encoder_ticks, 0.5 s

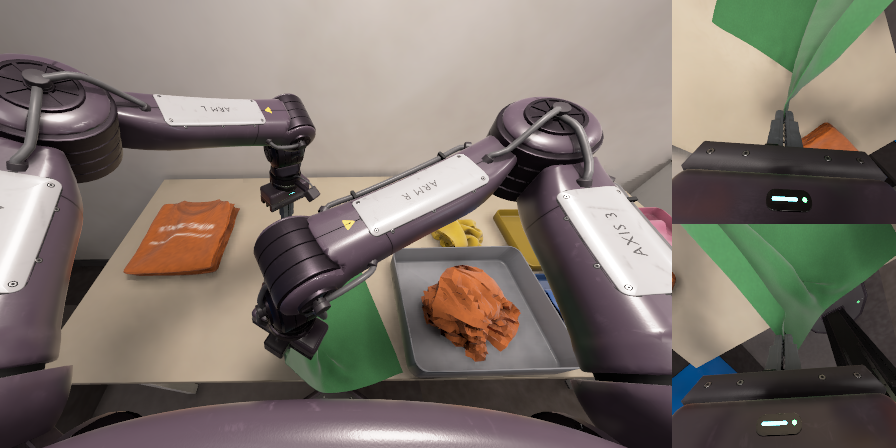R joints 100 3 -96 123 -70 -1 58, 253 81 238, 0 21 -98, -46 -87 -18, 2. L joints 110 13 -125 74 -74 25 11, 557 123 235, -5 14 -99, -68 72 13, 2. Torso joints 812. Base. Head 0 50. Camera 132 -14 722, 64 1 -77, 0 -100 -1
3184,2079,951,3443,1251,2037,2702,2,3295,2193,629,2891,1203,2330,2170,2,812,0,0,2048,2049,2618

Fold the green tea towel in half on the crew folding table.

3182,2088,948,3453,1254,2032,2702,0,3294,2186,630,2889,1202,2330,2173,0,812,0,63,2048,2048,2618
